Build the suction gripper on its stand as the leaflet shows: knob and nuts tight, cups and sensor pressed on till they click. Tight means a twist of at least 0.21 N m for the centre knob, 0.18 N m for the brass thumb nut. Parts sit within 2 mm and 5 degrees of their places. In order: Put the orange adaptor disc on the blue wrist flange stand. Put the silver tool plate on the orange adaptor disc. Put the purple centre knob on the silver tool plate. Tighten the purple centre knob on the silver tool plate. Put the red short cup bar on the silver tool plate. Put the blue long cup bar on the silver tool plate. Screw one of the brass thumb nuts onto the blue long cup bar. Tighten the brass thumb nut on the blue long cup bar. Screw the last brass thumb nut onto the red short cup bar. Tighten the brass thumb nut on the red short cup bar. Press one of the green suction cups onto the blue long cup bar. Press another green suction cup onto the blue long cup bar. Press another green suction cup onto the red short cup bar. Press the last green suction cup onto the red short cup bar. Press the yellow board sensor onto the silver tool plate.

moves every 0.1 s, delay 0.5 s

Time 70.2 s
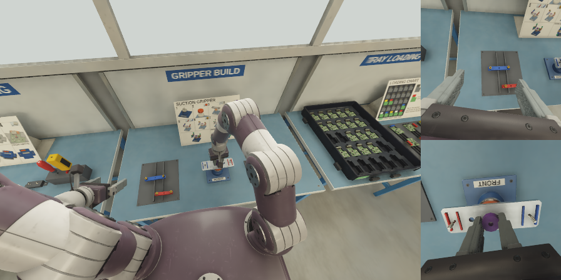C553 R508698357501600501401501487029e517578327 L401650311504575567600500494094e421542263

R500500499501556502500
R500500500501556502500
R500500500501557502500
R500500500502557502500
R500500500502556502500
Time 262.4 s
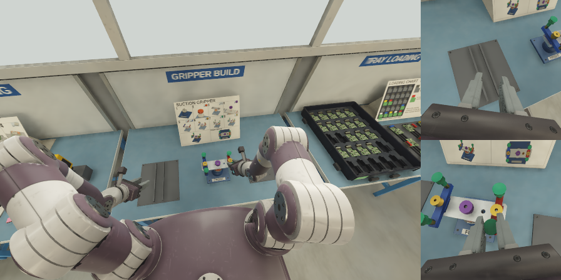C553 R525692353469575558588500547023e542580305 L420678322524575562593500464032e408565284

R501500500499500500500e500499496
Re499499494
hold
hold
R500499500
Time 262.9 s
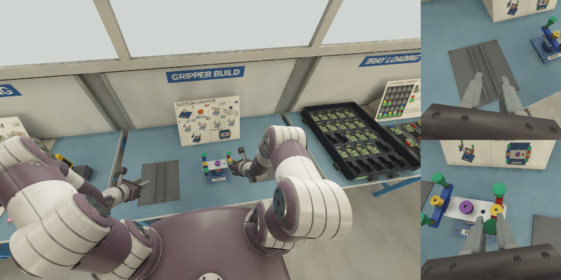C553 R525693354468574560588500547023e543582307 L420678322524575562593500464032e408566285

hold
hold
R500497499
Re501496503
hold
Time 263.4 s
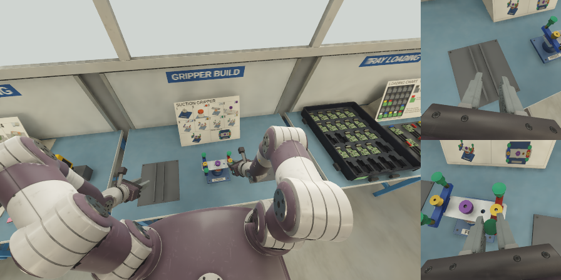C553 R525693354468574559588500547023e543581306 L420678322524575562593500464032e408566284

hold
hold
hold
R500499499
hold
R500499499500500500500
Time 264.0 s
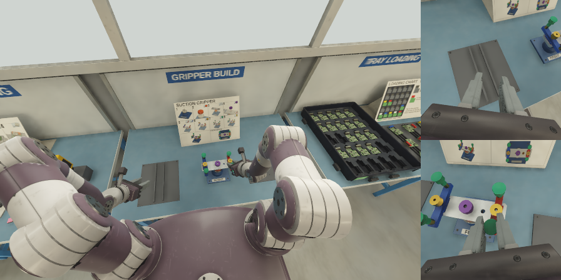C553 R525693353468575559588500547023e542582306 L420679322524575562593500464032e408566284

hold
hold
hold
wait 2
R500499499500500500513
hold
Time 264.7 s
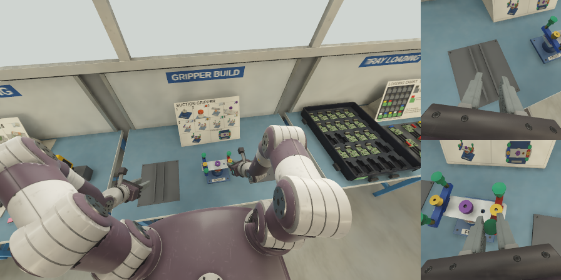C553 R525693353468575559588500547023e542582307 L420679322524575562593500464032e408566284

R500500499
hold
hold
hold
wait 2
R501499499
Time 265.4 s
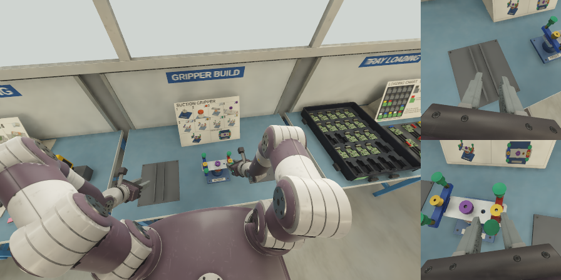C553 R525693353469575559588500547036e542582307 L420679322524575562593500464032e408566284

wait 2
R501498499
R501489499
R503480499
R514479503
R527484507
R540495511
R548506513
R552512515
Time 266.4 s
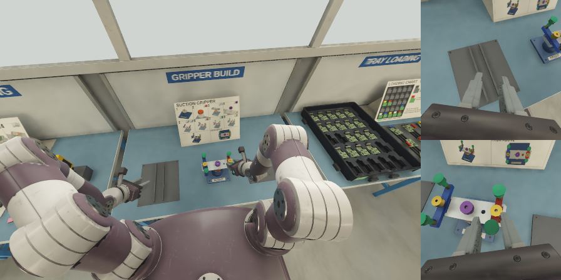C553 R526690353469575559588500547036e542580306 L420679322524575562593500464032e408566284

R553513515
R552513514
R552513513
R551512513
R550512514501500499500
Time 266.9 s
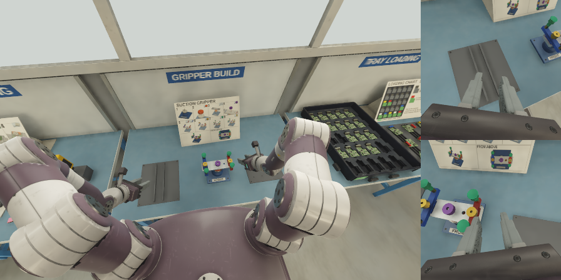C553 R543687358468575558588501548036e553576307 L420679322524575562593500464032e408566284

R546511513
R543511512
R538509510
R534509509
R529508508
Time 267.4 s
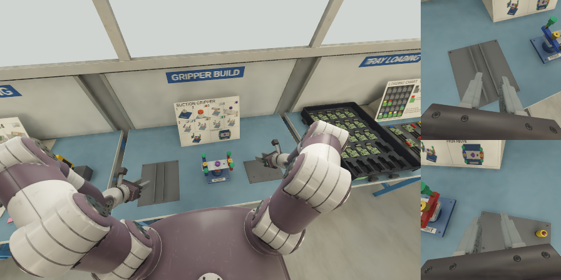C553 R570694365467575558588501548036e572585311 L420679322524575562593500464032e408566284

R524509507
R518510505
R512511503
R506509501
R501507500
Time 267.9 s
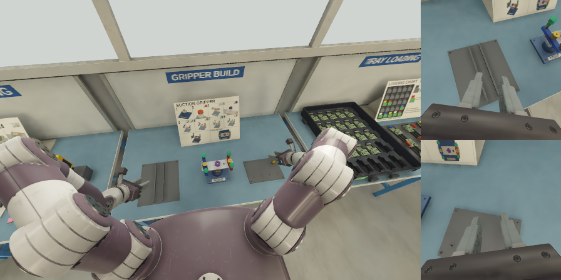C553 R590700370467574558588501548036e585595313 L420679322524575562593500464032e407566284

R499504499
hold
hold
hold
hold
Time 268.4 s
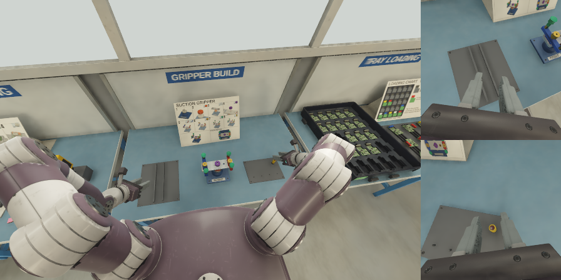C553 R597706372468575558588500548036e589602314 L420679322524575562593500464032e407566284

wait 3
R497506500501500500496
R496513501
R496517500
R498517500500501500500
R499514500
R499510499
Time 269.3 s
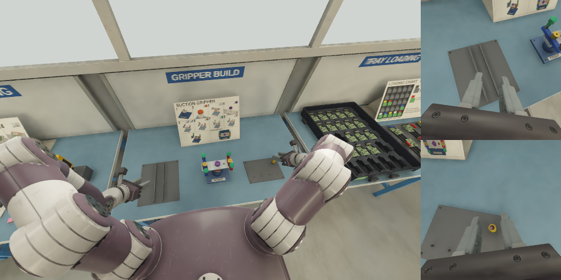C553 R597707372468575559588500548036e589604314 L420679322524575562593500464032e408566284

hold
hold
hold
R499499499500500500468
hold
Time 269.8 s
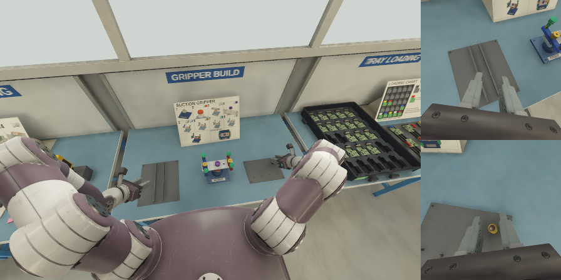C553 R596715373468574559588500547032e589611315 L420679322524575562593500464032e407566284

hold
hold
hold
hold
R500490499
R500479499
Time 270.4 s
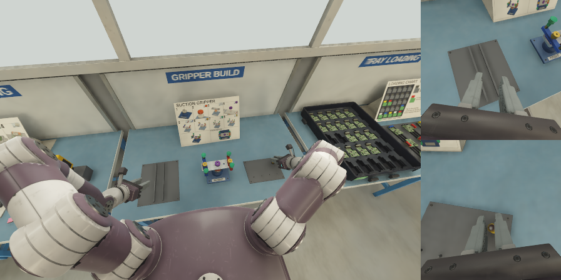C553 R596716373468574559588500547015e589612315 L420679322524575562593500464032e408566284

R499467498
R498460498
R495452498500498500500
R490449498500497500500
R478452496500494501500
R464461494500491501500
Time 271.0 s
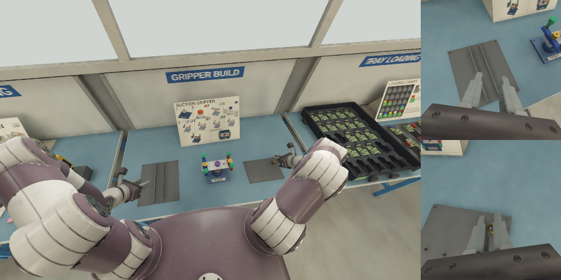C553 R596711373469574559588500547014e589609315 L420679322524575562593500464032e407566284

R453473492500488501500
R446483490500486501500
R443489490500485501500
R443490490500486501500
R443491489500486501500e472490499
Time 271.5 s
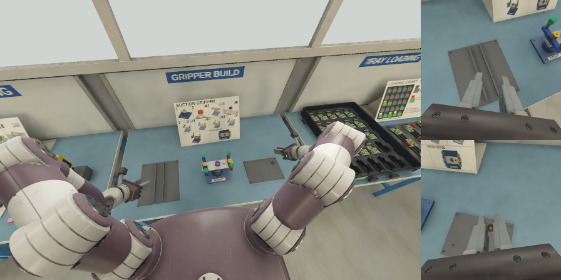C553 R590688372466574558586499551014e584587312 L420679322524575562593500464032e407566284

R444491489500485500500
R444491488500485500500
R444490488500486501500
R445491489500486501500
R446492490500486501500
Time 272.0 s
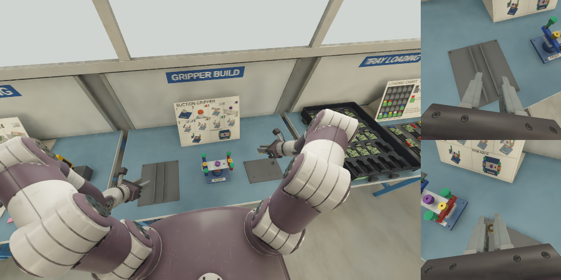C553 R562680368454574548572500569014e572576313 L420679322524575562593500464032e408566284

R449495490500487501500
R455500490500488501500
R464509492500490501500
R474518495500493501500
R486524497
